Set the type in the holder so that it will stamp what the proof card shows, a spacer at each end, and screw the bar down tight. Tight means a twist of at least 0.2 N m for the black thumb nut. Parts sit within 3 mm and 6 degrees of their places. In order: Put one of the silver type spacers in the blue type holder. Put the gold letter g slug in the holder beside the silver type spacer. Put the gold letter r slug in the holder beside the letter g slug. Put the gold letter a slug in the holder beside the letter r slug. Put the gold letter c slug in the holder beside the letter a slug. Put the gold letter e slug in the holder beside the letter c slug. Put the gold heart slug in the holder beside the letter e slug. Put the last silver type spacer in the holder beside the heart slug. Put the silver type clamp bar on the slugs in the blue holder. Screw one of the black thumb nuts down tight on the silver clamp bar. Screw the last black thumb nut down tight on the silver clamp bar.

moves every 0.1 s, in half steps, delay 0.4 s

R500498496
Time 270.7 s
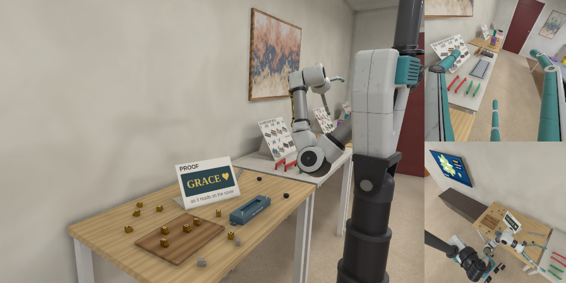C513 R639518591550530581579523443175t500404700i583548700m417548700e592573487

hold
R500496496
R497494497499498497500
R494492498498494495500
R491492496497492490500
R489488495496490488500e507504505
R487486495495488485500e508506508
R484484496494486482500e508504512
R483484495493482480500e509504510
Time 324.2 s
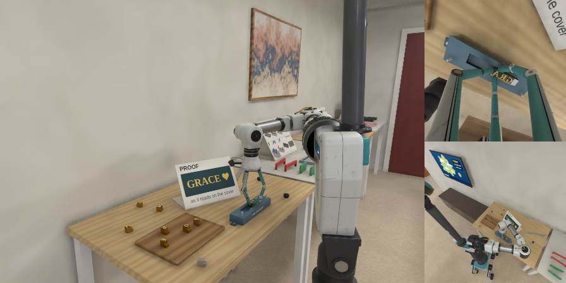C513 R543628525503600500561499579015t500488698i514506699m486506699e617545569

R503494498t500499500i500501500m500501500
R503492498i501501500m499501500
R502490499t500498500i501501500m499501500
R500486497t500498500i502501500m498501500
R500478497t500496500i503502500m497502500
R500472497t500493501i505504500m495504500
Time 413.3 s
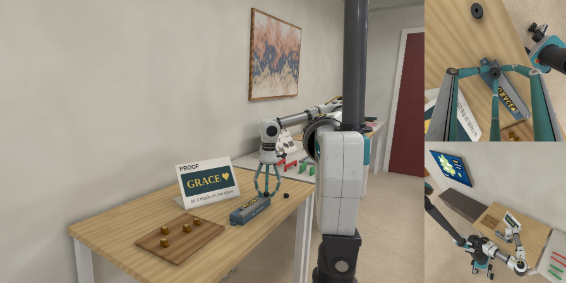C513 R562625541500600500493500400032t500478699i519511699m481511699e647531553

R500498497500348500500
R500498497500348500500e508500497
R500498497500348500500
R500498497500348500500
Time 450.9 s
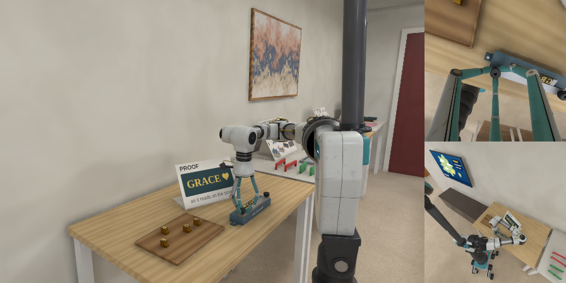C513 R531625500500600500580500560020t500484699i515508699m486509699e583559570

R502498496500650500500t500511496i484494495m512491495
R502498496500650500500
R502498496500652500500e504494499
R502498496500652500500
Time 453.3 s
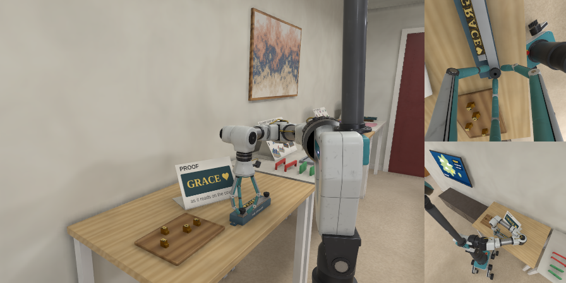C513 R531625500500600500528500404032t500478699i519511700m481511700e583560570

R500498497500348500500e508488501
R500498497500348500500
R500498497500348500500
R502498496500348500500
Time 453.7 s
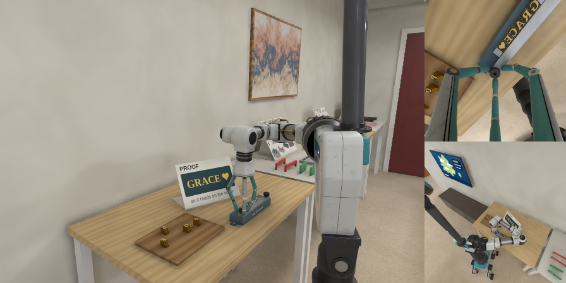C513 R531625499500600500592500460032t500478699i519511700m481511700e583559570

R503498498500348500500
R502498499500350500500
R502498499500350500500
R500498497500348500500
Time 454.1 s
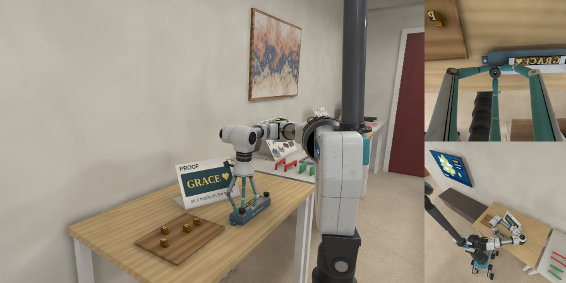C513 R531625499500600500589500545032t500478699i519511700m481511700e583558570

R500498497500348500500e510490503
R500496497500348500500
R502496496500348500500
R502496496500348500500
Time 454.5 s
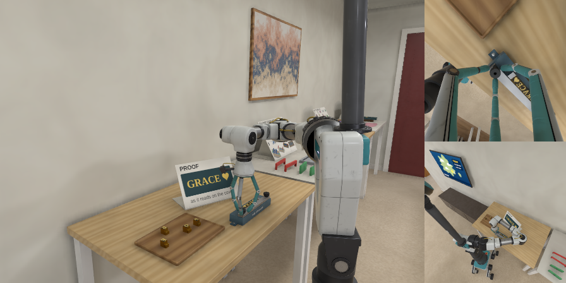C513 R531625500500600500523500597032t500478699i519511700m481511700e583559570

R502498496500348500500
R500498497500348500500
R500498497500350500500t500503500i497498500m503498500e511490502
R500498497500350500500t500505500i495497500m505497500
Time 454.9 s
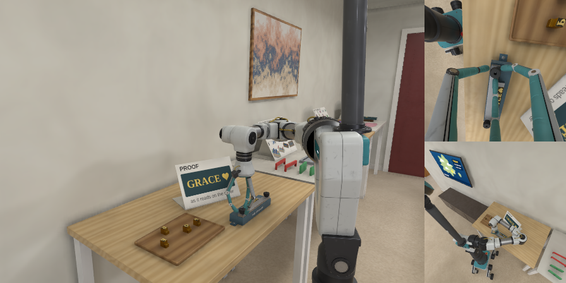C513 R531625500500600500439500580032t500478699i519511700m481511700e583558570

R500498497500356500500t500505500i495497500
R500498497500396500500t500505500i496498500m504498500
R500498497500452500500t500504498i493496497m507497497
R502498496500528500500t500510496i485490494m516492494
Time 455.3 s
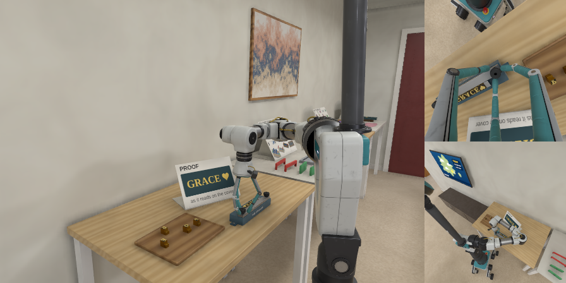C513 R531625500500600500400500504028t500479699i518510700m482510700e583558570

R502498496500590500500t500511496i484489493m517492493
R502496496500630500500t500511496
R502496496500646500500i483491493m516491494
R502496496500650500500t500512496i481490492m517490493e511496502
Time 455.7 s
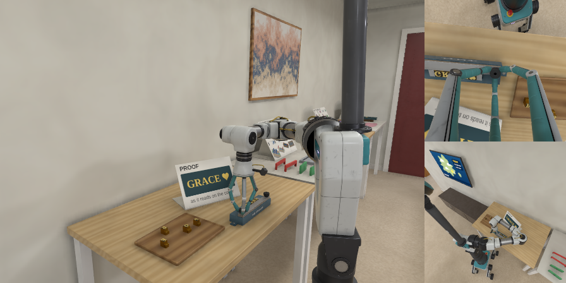C513 R531625500500600500411500454021t500483699i514509700m484508700e583557570

R502496496500652500500t500513496i479489491m519489492
R502496496500652500500t500515495i477487490m522487491
R500496497500654500500t500516494i476486489m523487490
R500496497500652500500
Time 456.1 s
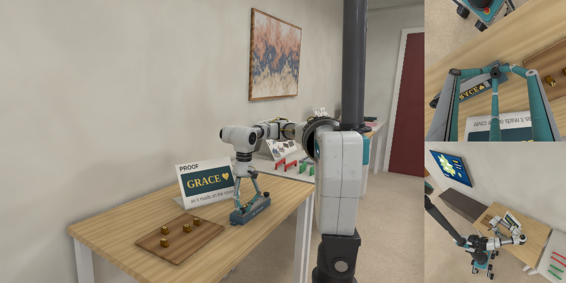C513 R531625500500600500403500523020t500484698i514508699m485508699e583558570

R500496497500652500500e511496502
R500496497500652500500
R500496497500654500500
R502496496500654500500
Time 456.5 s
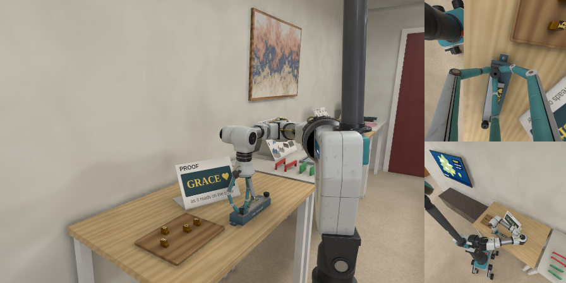C513 R531625500500600500456500590019t500485698i514508699m486507699e583558570

R502496496500652500500
R500496497502652499500e507498502
R502496499502648499500
R502496499500632500500i475488489m522487491
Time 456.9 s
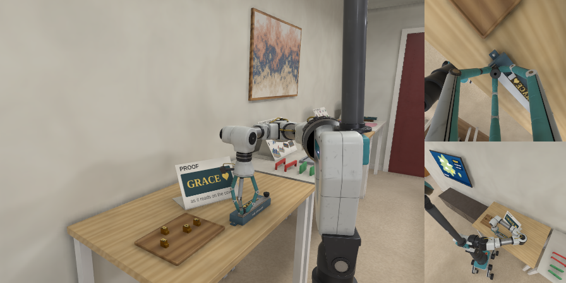C513 R531625500500600500541500591019t500485698i514508699m486507699e583558570

R503496498501614502500
R503496498501600502500t500510497i482492493m515492494
R502496496500594500500
R500496497500592500500
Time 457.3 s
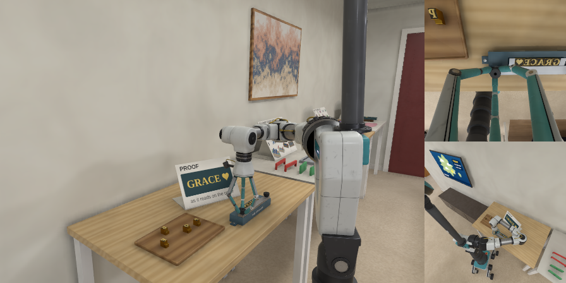C513 R531626499500600500596500528019t500484698i514507699m486507699e583559570

R502496499500590500500m514491494e512492503
R502496499500590500500t500513496i478492491m516489493
R503496498500590500500t500515495i475491490m518486492
R503496498500590500500t500517495i473490489m520484491
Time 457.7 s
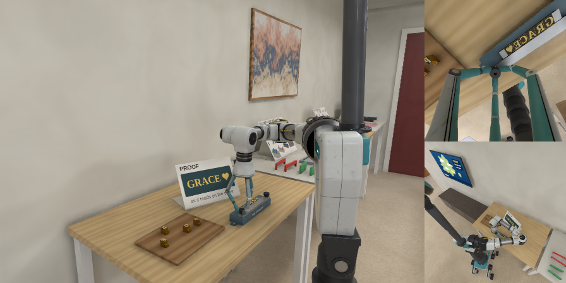C513 R531625499500600500595500469020t500484698i515507699m486508699e583559570

R503496498500590500500i472491489m519484491
R503496498500592500500t500517494m518483491
R502496496500592500500i472495489m518480490
R500496497500592500500i472499490m517478490
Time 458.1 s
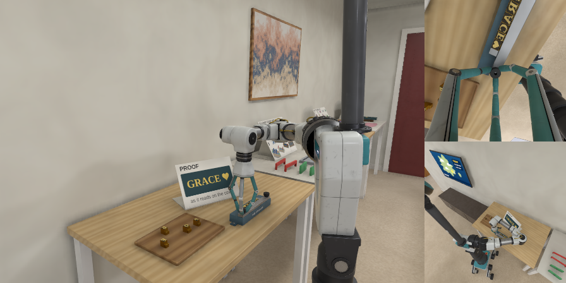C513 R530625499500600500568500426019t500484698i515506699m487509699e583559570

R502496496500586500500i471502490m515475490
R502496496500562500500i471503490m513472490
Rt501515495i470504490m512470490
Rt501516495i470506490
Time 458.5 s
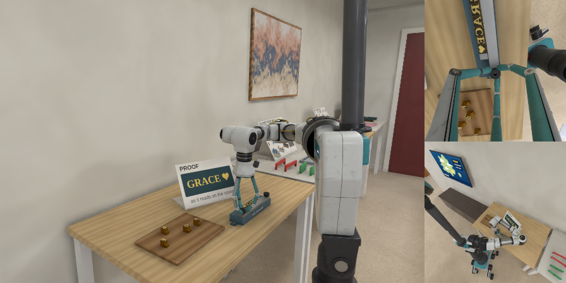C513 R531626500500600500521500402018t500485698i515501699m490513699e583560570

hold
R499496496
hold
Rt501508498i487499496m509489496
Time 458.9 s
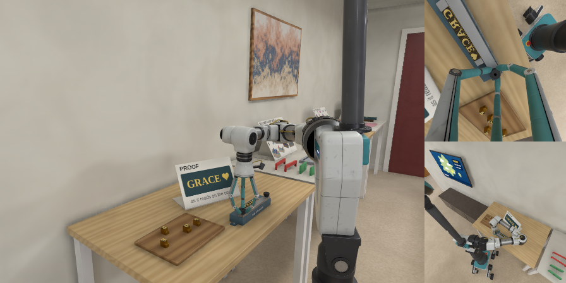C513 R531626500500600500489500401018t500485698i514501698m490513699e583560570

R499494496t500501500i499500500m500500501
Rt500499500i500501500m499500500
R502492496t500499500i500502500m497500500
Rt500499499i500503499m497500499
Rt500498500i501503500m497501500
R500494497t500493500i506509500m493501500
R500490497t500492501i506511501m492500501
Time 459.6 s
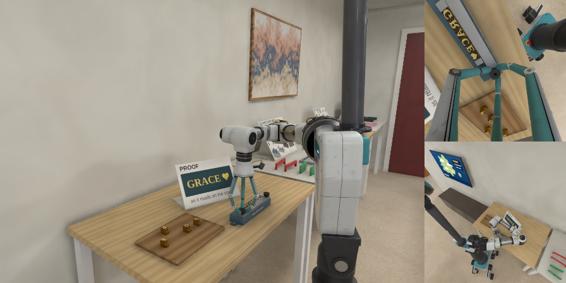C513 R531625500500600500488500401022t500483699i517500699m490515699e583560570

R500482497t500495501i504508501m494499501
R500474497t500499500i501503500m497498500
R503472498t500501500i499501500
Rm499499500
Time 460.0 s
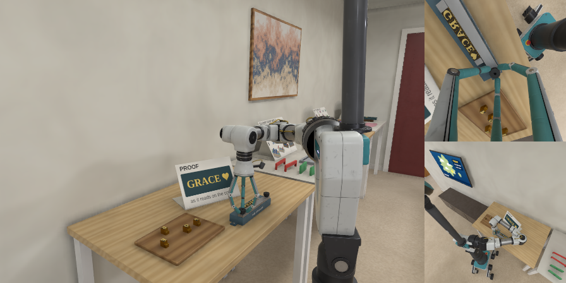C513 R531625499500600500488500401028t500479699i519504699m485515699e583560570

hold
R500496497
hold
hold
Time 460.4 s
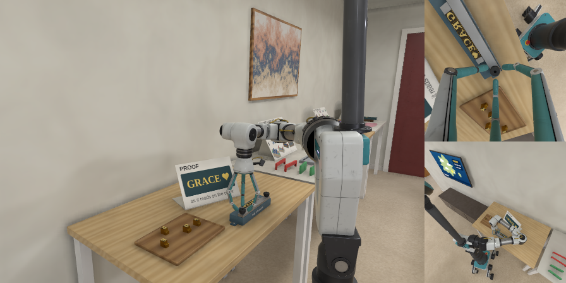C513 R531621500500600500488500401038t500474699i522512699m479513699e582559570

hold
hold
R505476506500480500500
R509454518501456502500e538466507
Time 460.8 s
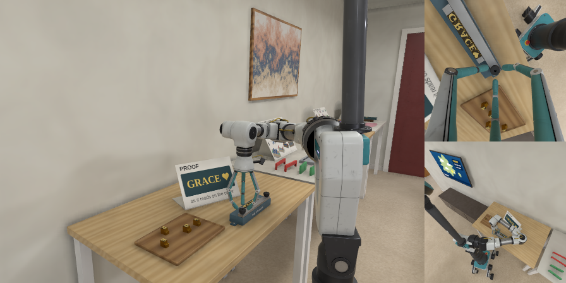C513 R531620500500600500488500401038t500475699i522513699m478513700e582559570

R512438526501432502500
R513436528501416502500
R513438528503408500500
R510440527503406500500
R510440527503404500500
R513438528503406500500
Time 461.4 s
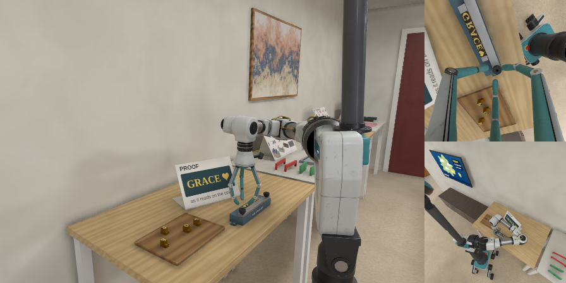C513 R532615502499600500508500400038t500475699i522513699m478513700e585555571

R513438528503414500500
R512440526504426502500
R509456518503450500500
hold
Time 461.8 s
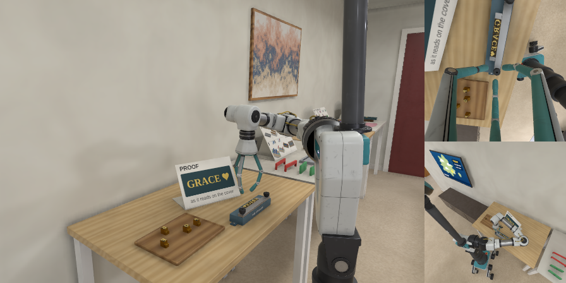C513 R533605507498600501558502418038t500475699i522513699m478513700e591551571

hold
hold
hold
hold
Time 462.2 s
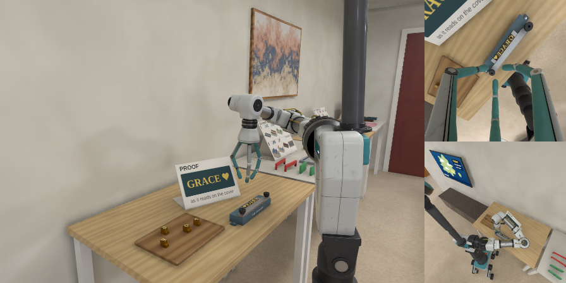C513 R535596512497600501587503451038t500475699i522513699m478513700e596548571

hold
hold
hold
hold
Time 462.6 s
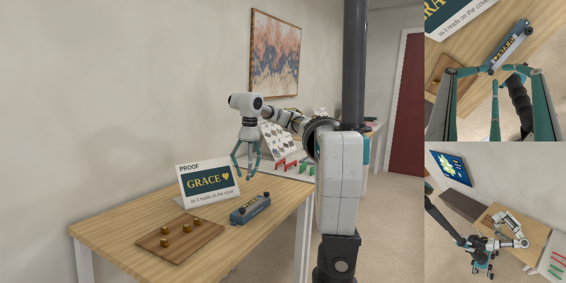C513 R535595513497600501589503455038t500475699i522513699m478513700e596548571

hold
hold
hold
hold
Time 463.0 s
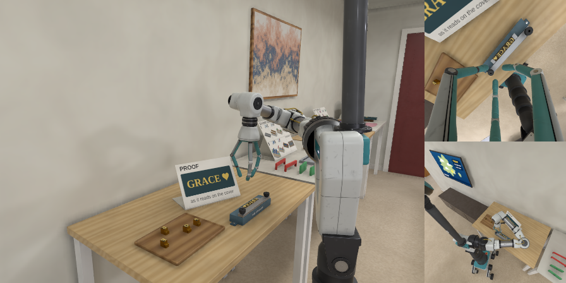C513 R535595513497600502589503455038t500475699i522513699m478513700e596548571

hold
hold
hold
hold
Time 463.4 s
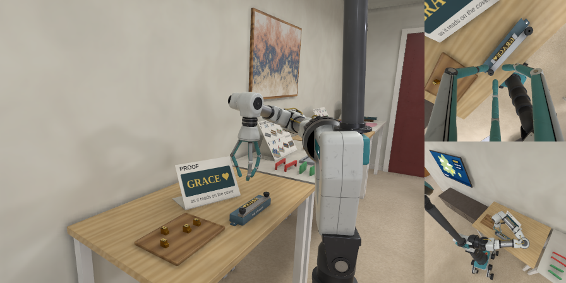C513 R535595513497600502589503455038t500475699i522513699m478513700e596548571

done
